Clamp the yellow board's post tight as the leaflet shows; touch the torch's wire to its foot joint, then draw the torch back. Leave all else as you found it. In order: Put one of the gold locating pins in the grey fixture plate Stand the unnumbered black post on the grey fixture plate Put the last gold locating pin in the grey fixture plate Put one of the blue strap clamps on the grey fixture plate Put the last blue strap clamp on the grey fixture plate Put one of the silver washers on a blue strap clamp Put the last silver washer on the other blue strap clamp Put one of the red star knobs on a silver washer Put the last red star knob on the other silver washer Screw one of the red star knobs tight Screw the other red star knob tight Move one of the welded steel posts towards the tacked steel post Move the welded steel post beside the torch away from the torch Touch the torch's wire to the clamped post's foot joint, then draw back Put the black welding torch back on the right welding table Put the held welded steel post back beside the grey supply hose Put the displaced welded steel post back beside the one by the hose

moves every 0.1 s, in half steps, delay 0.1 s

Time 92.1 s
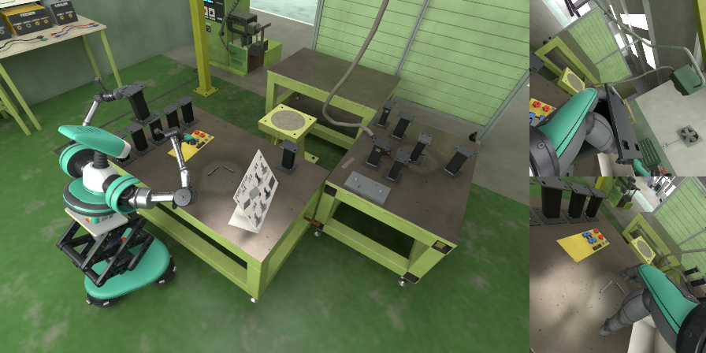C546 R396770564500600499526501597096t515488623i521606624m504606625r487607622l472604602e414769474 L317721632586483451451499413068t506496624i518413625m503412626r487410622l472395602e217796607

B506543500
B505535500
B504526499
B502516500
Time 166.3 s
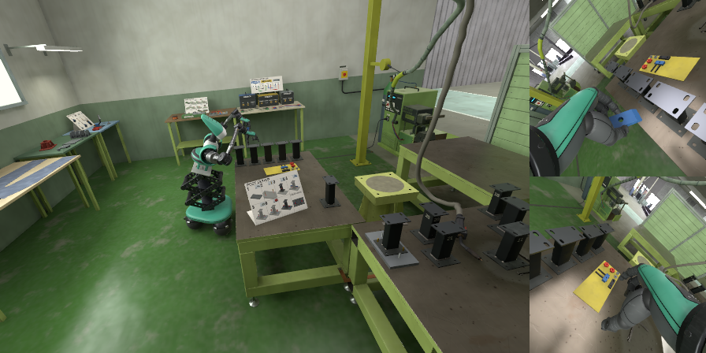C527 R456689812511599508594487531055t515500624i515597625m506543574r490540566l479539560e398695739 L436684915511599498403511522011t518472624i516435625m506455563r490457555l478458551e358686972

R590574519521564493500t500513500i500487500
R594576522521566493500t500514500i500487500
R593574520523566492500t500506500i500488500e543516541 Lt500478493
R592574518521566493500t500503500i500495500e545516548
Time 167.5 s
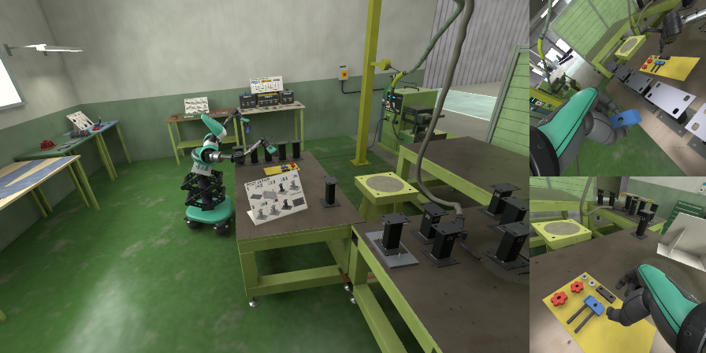C527 R515736825544589514541494409025t515519624i515575625m506543574r490540566l479539560e424709781 L436684915511599498403511522011t517472624i516435625m506455563r490457555l478458551e358686972

R555580513513546496500
R537580509507528496500
R518568504503512497500
R507554502
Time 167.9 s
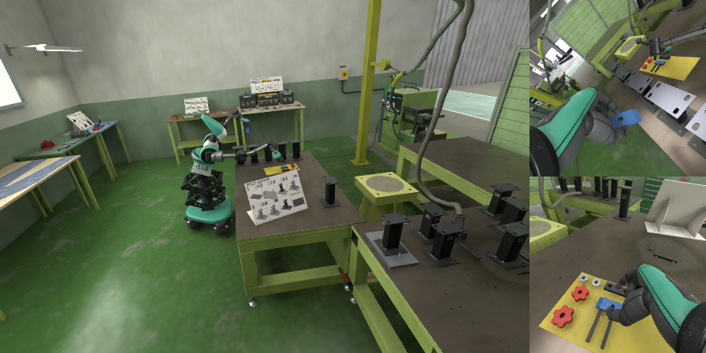C527 R524752826549587509519499402025t515519624i515575625m506543575r490540566l479539560e425714799 L436684916511599497403511522011t517472624i516435625m506455563r490457555l478458551e358686972

R503530501
R500512500
hold
hold
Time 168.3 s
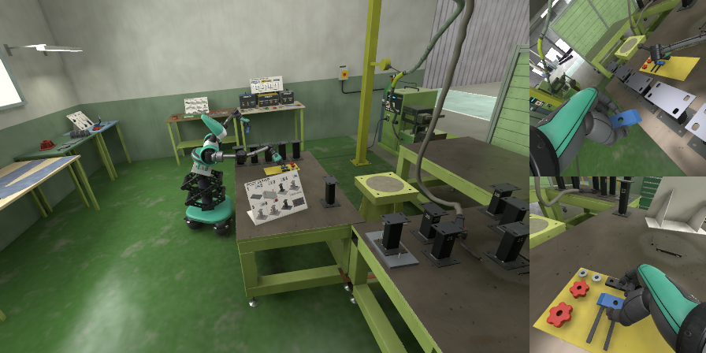C527 R524756827549587509519500402025t515519624i515575625m506543575r490540566l479539560e425716799 L436684915511599497403511522011t517472624i516435625m506455563r490457555l478458551e358686972

hold
R501512502
R501524502
R499528503
R497524499
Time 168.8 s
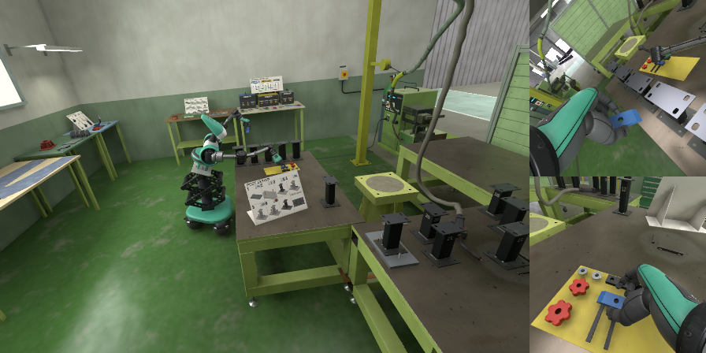C527 R525759827549587509519500402025t515519624i515575625m506543575r490540566l479539560e425717800 L436684915511599497403511522011t517472624i516435625m506455563r490457555l478458551e358686972

R498522501
R500518500
R500510500
R499504498
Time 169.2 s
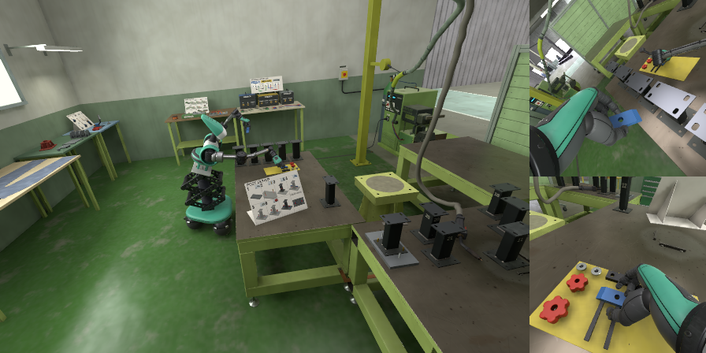C527 R525763827549587509519500402025t515519624i515575625m506543575r490540566l479539560e424719801 L436684915511599497403511522011t517472624i516435625m506455563r490457555l478458551e358686972

hold
Lt500478493
hold
Rt500506500i500496500
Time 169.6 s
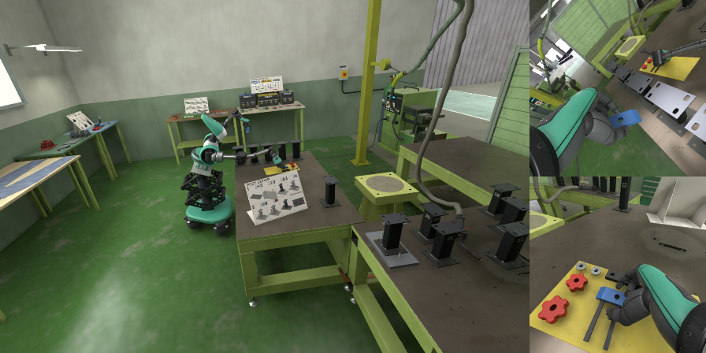C527 R525763827549587509519500402025t515519624i515575625m506543575r490540566l479539560e424719801 L436684915511599497403511522011t516472624i516435625m506455563r490457555l478458551e358686972

hold
hold
Rt500504500i500496500
Rt500504500
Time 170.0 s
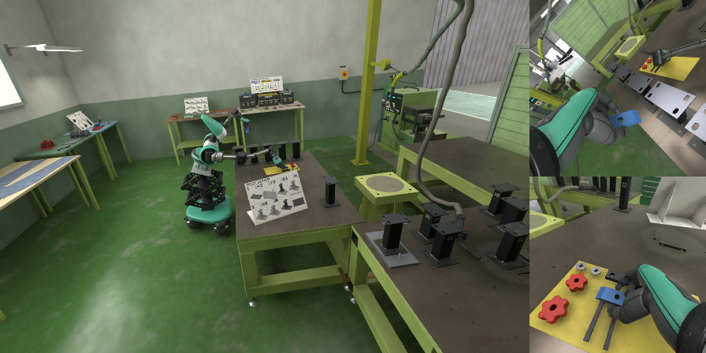C527 R524763827549587509519500402018t515524624i515571625m506543575r490540566l479539560e424719801 L436684915511599497403511522011t515472624i516435625m506455563r490457555l478458551e358686972

Rt500504500i500496500
Rt500504500i499496500
Rt500499500
Rt500504499i500498499
Rt501513496i502490497m500500497r500500498l500500498
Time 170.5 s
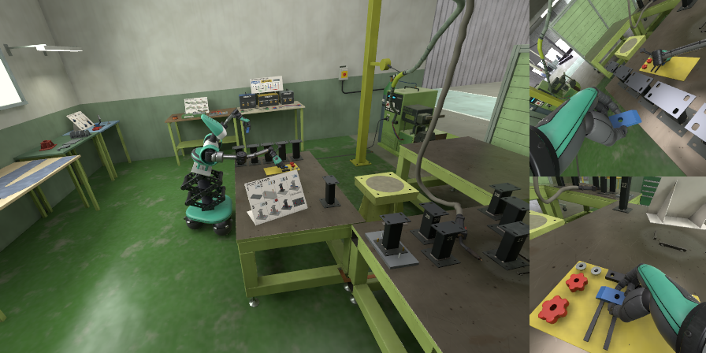C527 R525763827549587509519500402014t515527625i515568625m506543575r490540566l479539560e424719801 L436684915511599497403511522011t515472624i516435625m506455563r490457555l478458551e358686972

Rt502521493i503482494r500500497
Rt502523492i503479493m500500497l501500497
Rt502521493m500500497r500500497
Rm500500497r500500497l501501497
R500490500m500500497r500500497 Lt503479493
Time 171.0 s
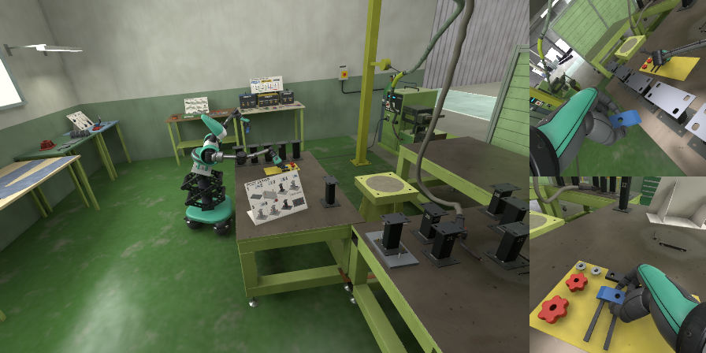C527 R525764827549587509519500402010t515530624i515567625m506543570r490540562l479540556e424720801 L436684915511599497403511522011t515472624i516435625m506455563r490457555l478458551e358686972

R498474501m500500497r500500497l500500498
R496448501m500500497r500500497l500500498
R493420498e504464482
R481408494498490501500m500500497r500501497l500501498e505462450
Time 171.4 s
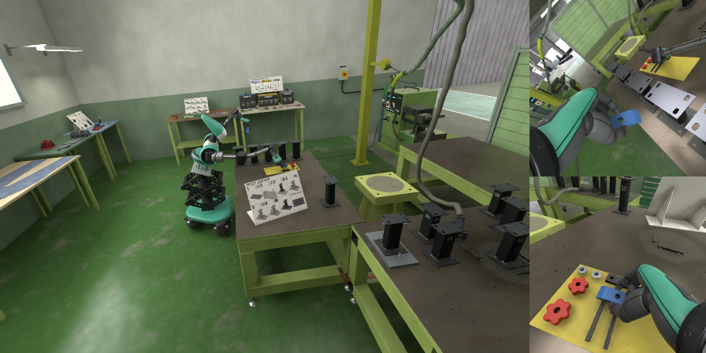C527 R524757827549587509519500402010t515529624i515567625m506543567r490540559l479540554e425718800 L436684915511599497403511522011t516472624i516435625m506455563r490457555l478458551e358686972

R458414489492472503500
R442428483487458504500
R428428480483448506500m500501498r499501499l500501499
R415420478481440506500
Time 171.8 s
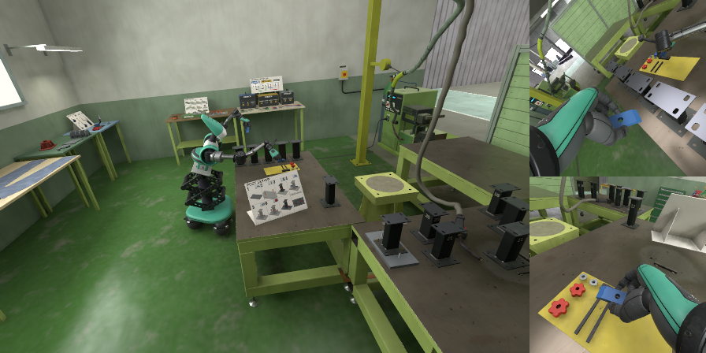C527 R516741825546588513538494408010t515529624i515567625m506543564r490541557l479541552e425712785 L436684915511599497403511522011t516472624i516435625m506455563r490457555l478458551e358686972

R403410473477432508500e458466375
R398408473477428508500m500501500r500502499e448462382
R399406475475428508500e443462397
R399406476477428508500e439464411
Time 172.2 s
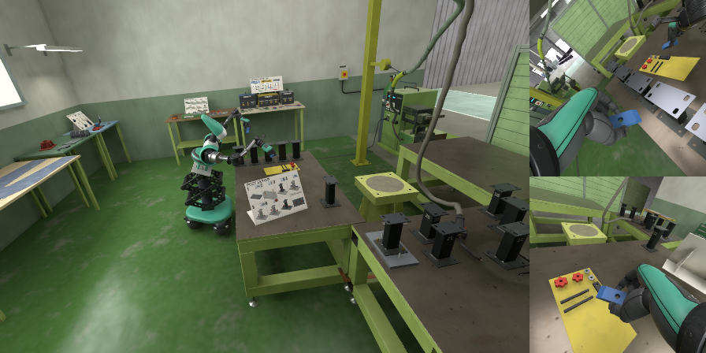C527 R494722819533593518579483441011t515529624i515566625m506545563r490543556l478542551e414705755 L436684915511599497403511522011t516472624i516435625m506455563r490457555l478458551e358686972

R399404476477428508500
R399406476477428508500
R396408478475428508500
R392406479475428508500
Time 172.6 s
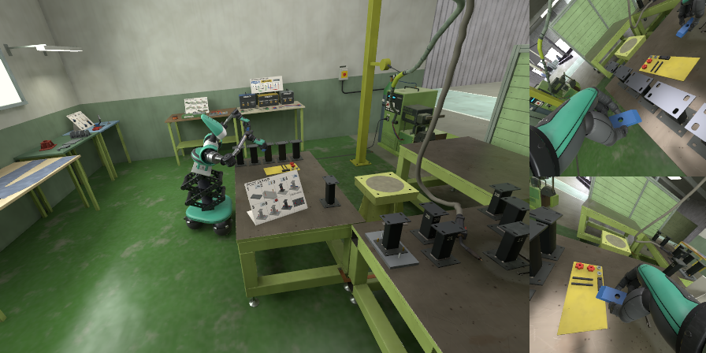C527 R473704814520597515597481488011t515529624i515566625m506545563r490543556l478542551e403700742 L436684915511599497403511522011t516472624i516435625m506455563r490457555l478458551e358686972

R394408480477430508500
R403414481479434507500
R421428484483444506500
R443444487487456504500
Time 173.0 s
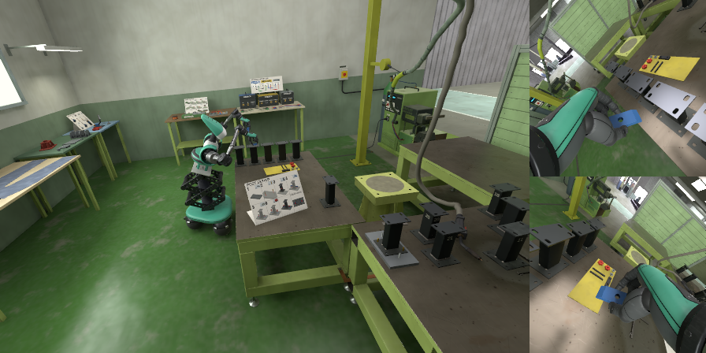C527 R456690811512599508595486529011t515529624i515566625m506545563r490543556l478542551e397696738 L436684915511599497403511522011t516472624i516435625m506455563r490457555l478458551e358686972

R466462492491472505500e497486499
R484480497497486503500e498488501
hold
hold
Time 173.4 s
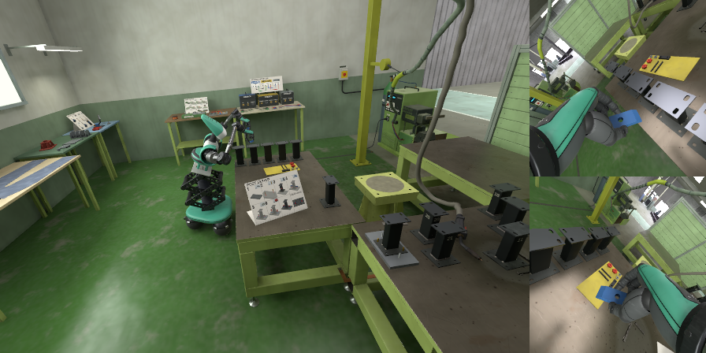C527 R450684809509599505589490545011t515529624i515566625m506545563r490543556l478542551e396693737 L436684915511599497403511522011t516472624i516435625m506455563r490457555l478458551e358686972

hold
R498498501
B500497500
B500492500
R499498498 B500486500
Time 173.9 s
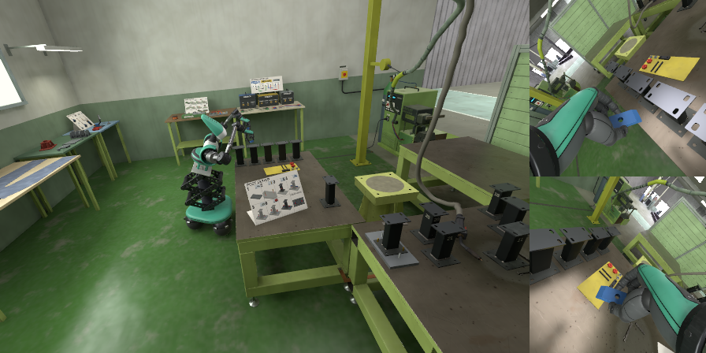C527 R450683809509599504589490545011t515529624i515566625m506545563r490543556l478542551e396693736 L436684915511599497403511522011t516472624i516435625m506455563r490457555l478458551e358686971

B499480500
B499474500
B499469501
B499463501
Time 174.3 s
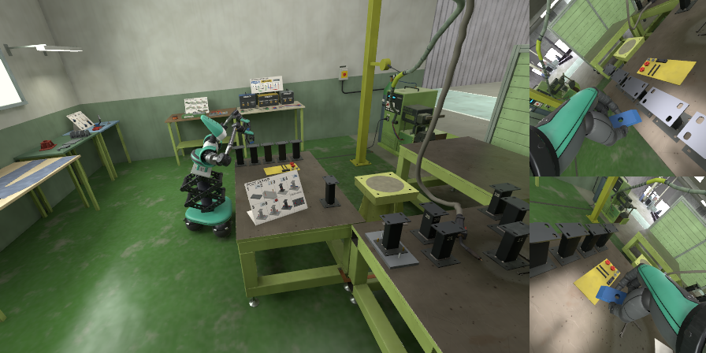C527 R451683799509599505589490545011t515529624i515566625m506545563r490543556l478542551e397693727 L437684905511599497403511522011t516472624i516435625m506455563r490457555l478458551e359686961

B499458501
B499452500
B499448500
B499443501
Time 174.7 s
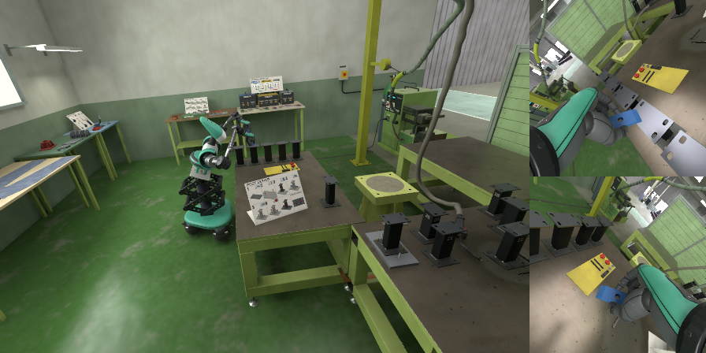C527 R453684781509599505589490545011t515529624i515566625m506545563r490543556l478542551e399693708 L439684887511599497403511522011t516472624i516435625m506455563r490457555l478458551e361686943

B499439501
B498435501
B498433501
B498430501
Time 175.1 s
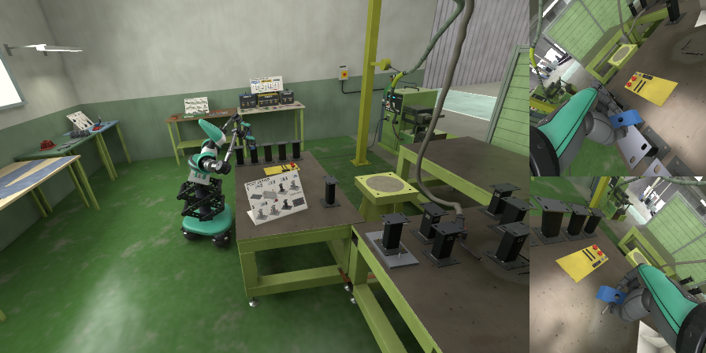C527 R455684755509599505589490545011t515529624i515566625m506545563r490543556l478542551e402693683 L441684861511599498403511521011t516472624i516435625m506455563r490457555l478458551e363686918

B498427501
B498425501
B498424500
B498423500
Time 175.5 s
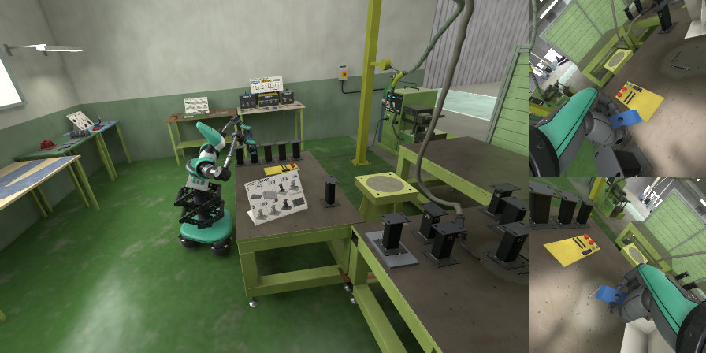C527 R458684726509599505588490546011t515529624i515566625m506545563r490543556l478542551e406693654 L444684832511599498403511521011t516472624i516435625m506455563r490457555l478458551e366686888

B498422501
B498422501
B498423501
B498424501
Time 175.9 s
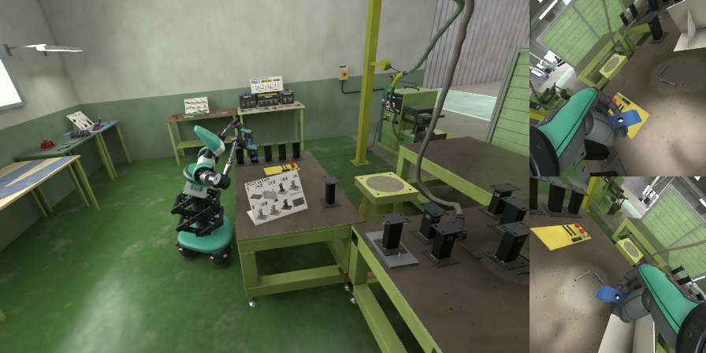C527 R462684695509599505588490546011t515529624i515566625m506545563r490543556l478542551e409693623 L447684801511599498403511521011t516472624i516435625m506455563r490457555l478458551e369686857

B499425501
B498427501
B498430501
B498433501
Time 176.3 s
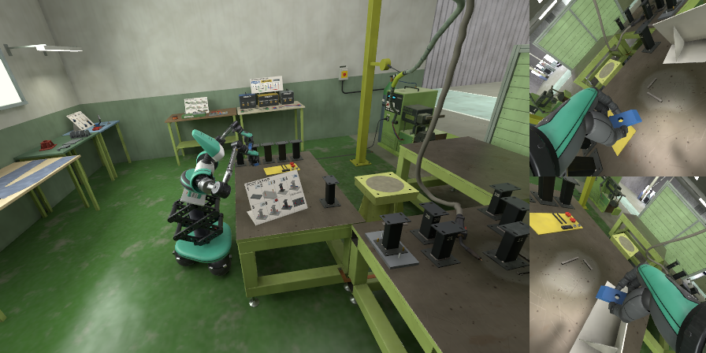C527 R465684670509599505588490546011t515529624i515566625m506545563r490543556l478542551e412693601 L450684776511599498403511521011t516472624i516435625m506455563r490457555l478458551e371686835

B499436501
B499439501
B499443500
B498448500
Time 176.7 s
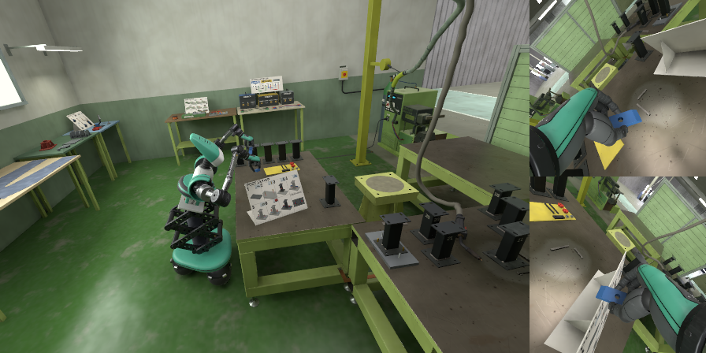C527 R468684642509599505588490546011t515529624i515566625m506545563r490543556l478542551e416693570 L453684748511599498403511521011t516472624i516435625m506455563r490457555l478458551e374686804

B498453500
B499458501
B500463501
B499469501
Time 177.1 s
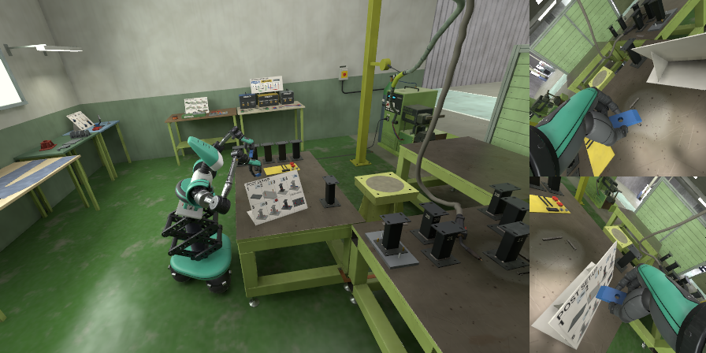C527 R470683625509599505588489546011t515529624i515566625m506545563r490543556l478542551e418693553 L455684731511599498403511520011t516472624i516435625m506455563r490457555l478458551e376686786

B499475500
B499480500
B500486500
B500492500
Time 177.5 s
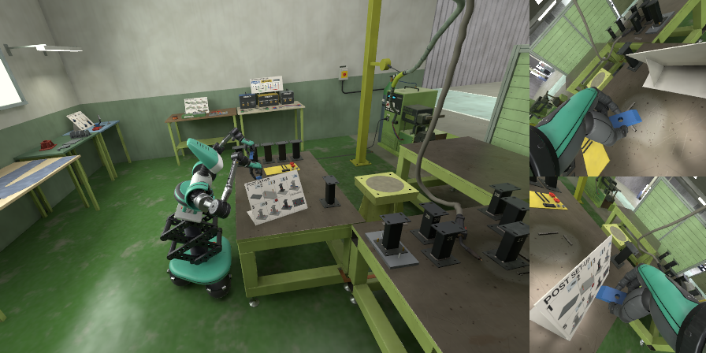C527 R471683616509599505588489546011t515529624i515566625m506545563r490543556l478542551e419693544 L456684722511599498403511520011t516472624i516435625m506455563r490457555l478458551e377686778

B500497500
B500495500
B500490500
B500483500
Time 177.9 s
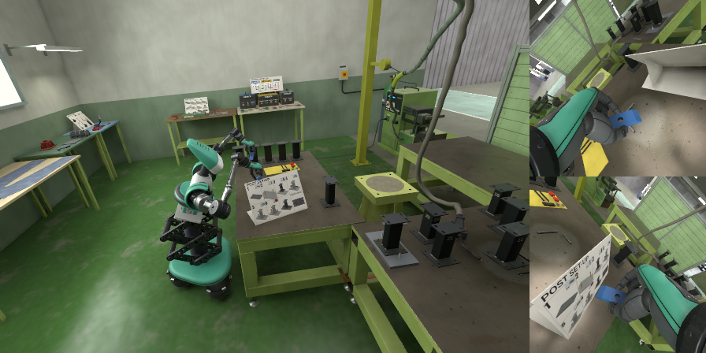C527 R471683616509599505588490546011t515529624i515566625m506545563r490543556l478542551e419693543 L456684722511599497403511520011t516472624i516435625m506455563r490457555l478458551e377686777

B499477500
B499471500
B499466501
B499460501
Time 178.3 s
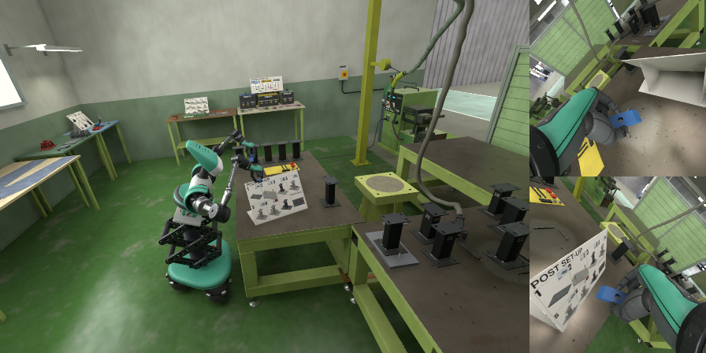C527 R472683604509599505588490546011t515529624i515566625m506545563r490543556l478542551e420693531 L457684709511599498403511520011t516472624i516435625m506455563r490457555l478458551e379686765

B499455501
B499450500
B499445500
B498441500
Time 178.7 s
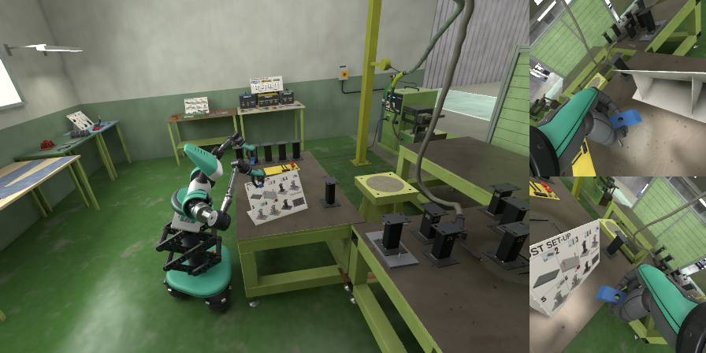C527 R475684587509599505588490547011t515529624i515566625m506545563r490543556l478542551e422693517 L459684693511599498403511520011t516472624i516435625m506455563r490457555l478458551e380686751

B498437501
B498434501
B499430501
B499428501
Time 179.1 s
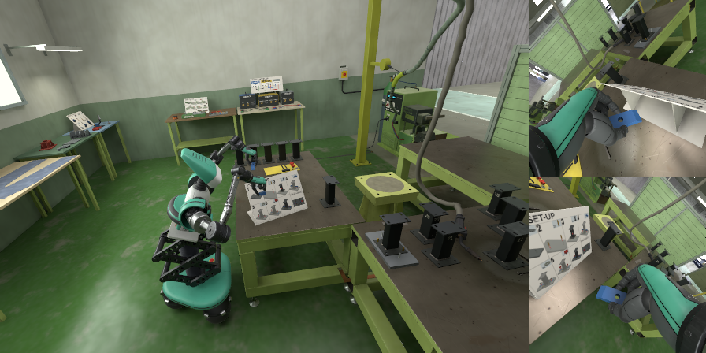C527 R478683559509599505588490547011t515529624i515566625m506545563r490543556l478542551e426693486 L462684664511599498403511520011t516472624i516435625m506455563r490457555l478458551e383686719

B498426501
B498425501
B498423500
B498422501
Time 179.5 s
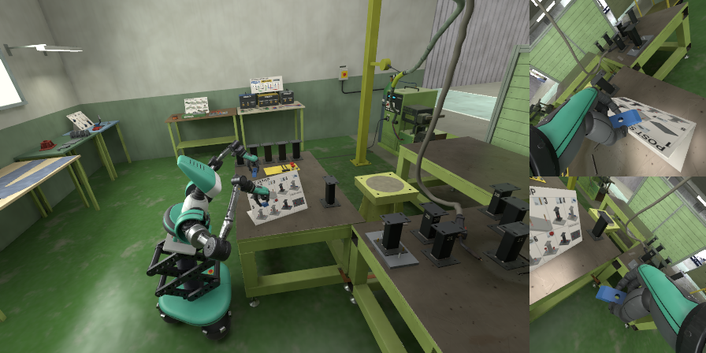C527 R481683533509599505588490547011t515529624i515566625m506545563r490543556l478542551e429693464 L465684639511599498403511520011t516472624i516435625m506455563r490457555l478458551e386686697

B498422501
B498423501
B498424500
B498425501
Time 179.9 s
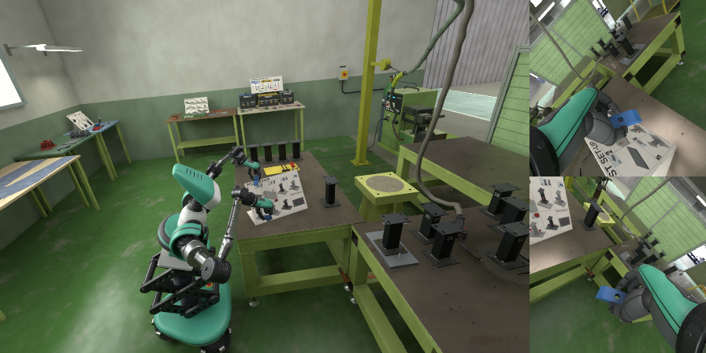C527 R486684498509599505588490547011t515529624i515566625m506545563r490543556l478542551e434693425 L470684604511599498403511519011t516472624i516435625m506455563r490457555l478458551e390686659

B499426501
B498429501
B498432500
B498435501
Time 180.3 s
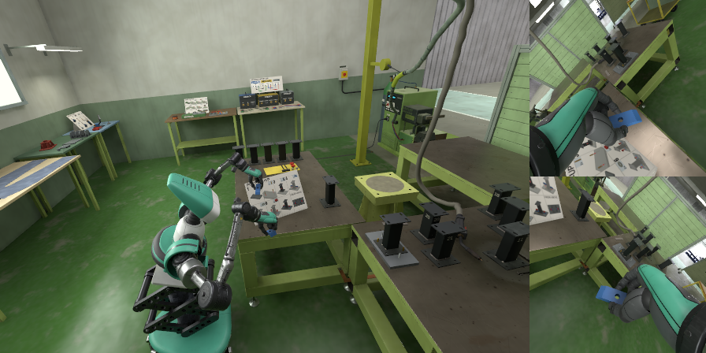C527 R489684473509599505587490547011t515529624i515566625m506545563r490543556l478542551e437693404 L473684579511599498402511519011t516472624i516435625m506455563r490457555l478458551e393686637

B499438501
B499442501
B499446500
B499451500
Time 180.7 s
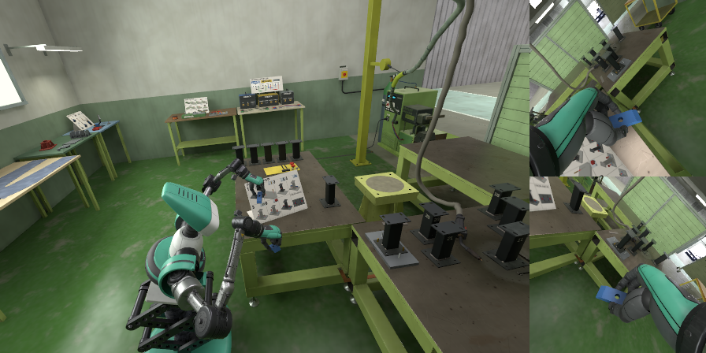C527 R492684449509599505587490547011t515529624i515566625m506545563r490543556l478542551e440693379 L476684555511599498402511519011t516472624i516435625m506455563r490457555l478458551e396686612

B499456500
B499462501
B499467501
B499473500
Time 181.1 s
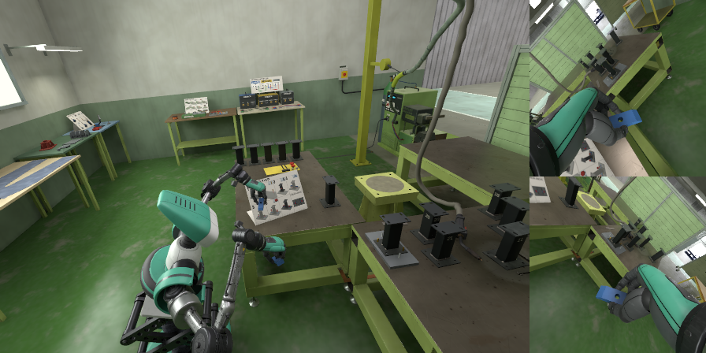C527 R494684432509599505587490548011t515529624i515566625m506545563r490543556l478542551e443693361 L478684538511599498402511519011t516472624i516435625m506455563r490457555l478458551e398686594

B499478500
B499484500
B500490500
hold
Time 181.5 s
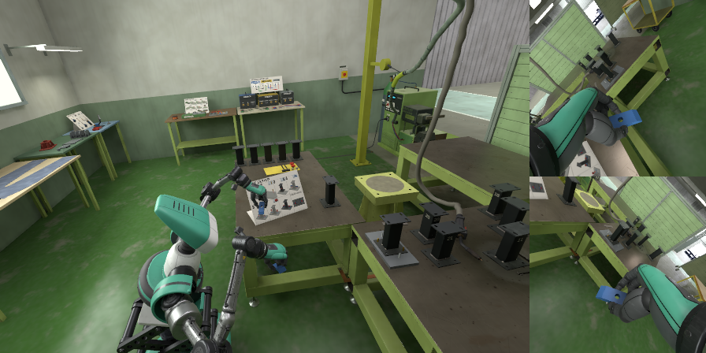C527 R495684424509599505587489548011t515529624i515566625m506545563r490543556l478542551e444693351 L479684529511599498402511519011t516472624i516435625m506455563r490457555l478458551e399686584

B502500500
B504501500
B507500500
B510500500
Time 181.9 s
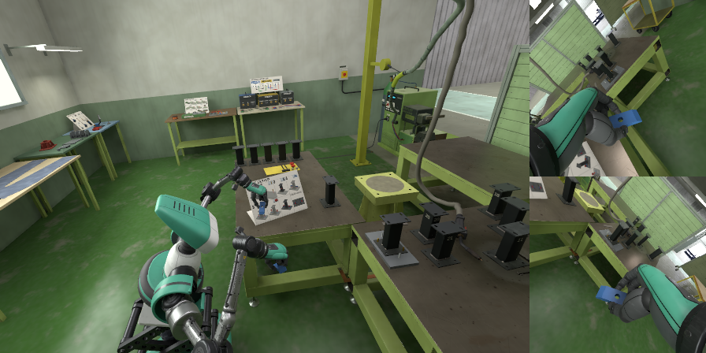C527 R496683424509599505587489548011t515529624i515566625m506545563r490543556l478542551e445693351 L480684530511599498402511519011t516472624i516435625m506455563r490457555l478458551e400686584

B513500500
B516500500
B518500501
B520500501
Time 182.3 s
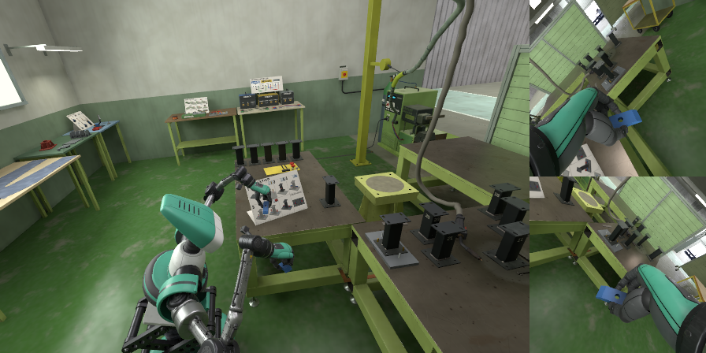C527 R503683425509599505587490548011t515529624i515566625m506545563r490543556l478542551e452693352 L486684531511599498402511519011t516472624i516435625m506455563r490457555l478458551e406686585

B523500500
B526500500
B528500500
B530499500
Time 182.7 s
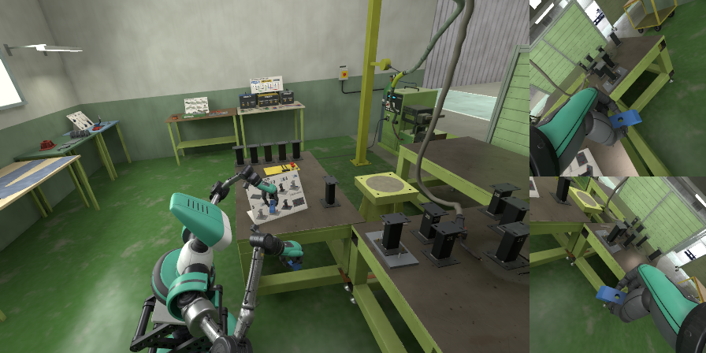C527 R511683427509599505587489548011t515529624i515566625m506545563r490543556l478542551e459693353 L494684532511599498402511519011t516472624i516435625m506455563r490457555l478458551e413686586

B532499500
B534500501
B536500501
B538500500
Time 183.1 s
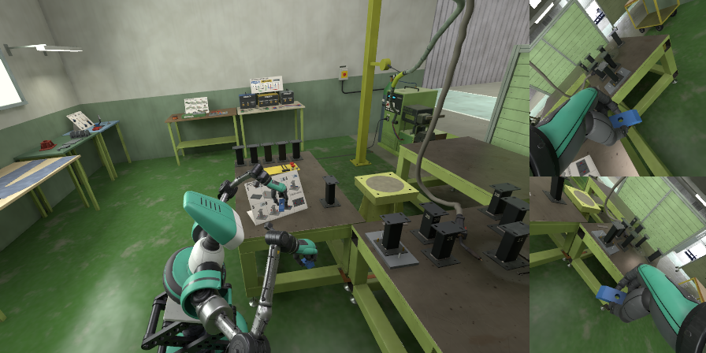C527 R526683429509599505587489548011t515529624i515566625m506545563r490543556l478542551e475693356 L509684534511599498402511519011t516472624i516435625m506455563r490457555l478458551e429686589

B539499500
Rt501520494 B540500500
B541500501
B542500500
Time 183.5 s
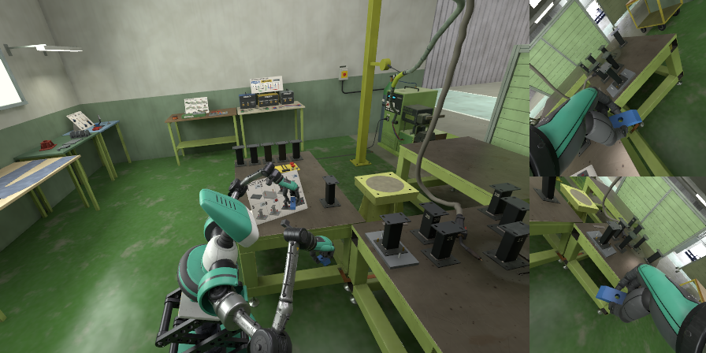C527 R540684431509599505587490548011t514529624i515566625m506545563r490543556l478542551e487693357 L523684536511599498402511519011t516472624i516435625m506455563r490457555l478458551e441686590

B542499501
B543499500
B543500500
B544500500
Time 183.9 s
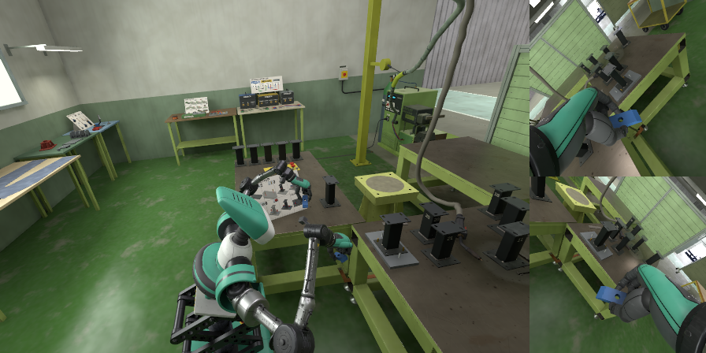C527 R559684434509599505587490548011t514529624i515566625m506545563r490543556l478542551e508693360 L542684539511599498402511519011t516472624i516435625m506455563r490457555l478458551e462686593

B544500501
B544499501
B543499500
B542499500
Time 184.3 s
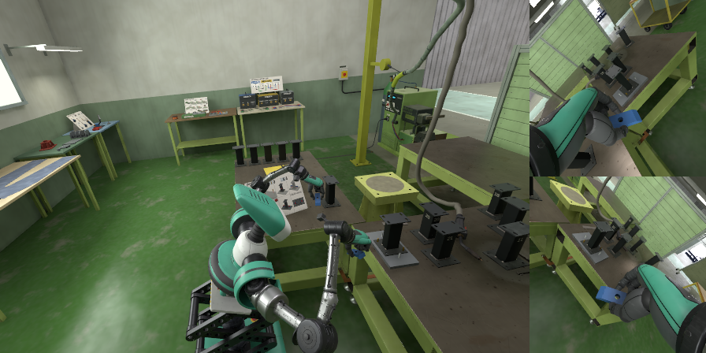C527 R574684437509599505587490548011t514529624i515566625m506545563r490543556l478542551e521693363 L557684542511599498402511518011t516472624i516435625m506455563r490457555l478458551e475686596

B542500500
B541500501
Rt503521493 B540500501
B538500501
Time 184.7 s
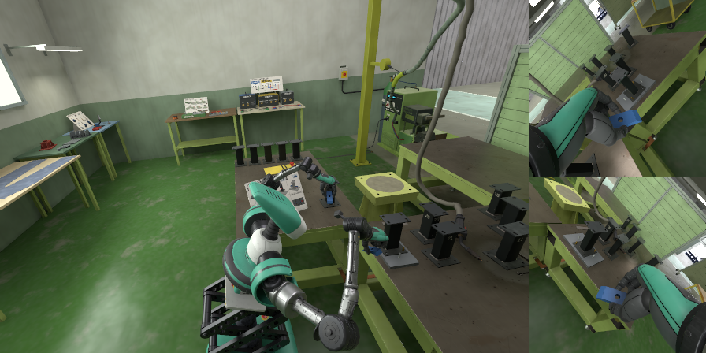C527 R591684439509599505587490548011t514529624i515566625m506545563r490543556l478542551e538693365 L573684545511599498402511518011t516472624i516435625m506455563r490457555l478458551e491686598

B537500500
B535499500
B533499500
B531500500
